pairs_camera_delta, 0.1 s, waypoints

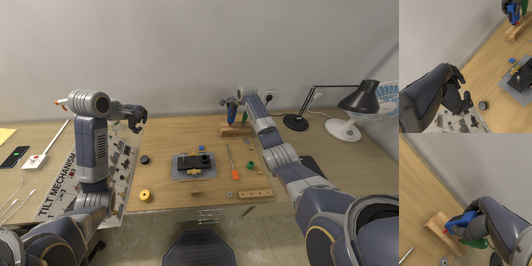R 187 -121 837, 15 62 77, -25 -73 63, 36, tips 32 22 124, 18 75 125, 3 70 126, -12 65 121, -28 69 109. L -236 -25 589, 0 64 77, -20 75 -63, 11, tips 18 -29 107, 17 -65 108, 7 -44 74, -10 -40 66, -22 -39 59. Base. Head -4 50. Camera 761, 0 -64 -77

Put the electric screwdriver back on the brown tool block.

R: position x=+0 y=+1 z=+1 rotation rx=-0.1 ry=-0.7 rz=+0.5 grip=+20 thumb thumb_x=-8 thumb_y=-13 thumb_z=+0 index index_x=+1 index_y=+12 index_z=+0 middle middle_x=+0 middle_y=+13 middle_z=+0 ring ring_x=+0 ring_y=+17 ring_z=+1 little little_x=+0 little_y=+15 little_z=+0 | L: position x=+0 y=+0 z=+0 rotation rx=-0.5 ry=-0.4 rz=+0.1 grip=-1 thumb thumb_x=+0 thumb_y=+0 thumb_z=+0 index index_x=+0 index_y=+0 index_z=+0 middle middle_x=+0 middle_y=+0 middle_z=+0 ring ring_x=+0 ring_y=+0 ring_z=+0 little little_x=+0 little_y=+0 little_z=+0 | base forward=+0 left=+0 turn_left=+0.0 | head pan=+0.4 tilt=+0.0
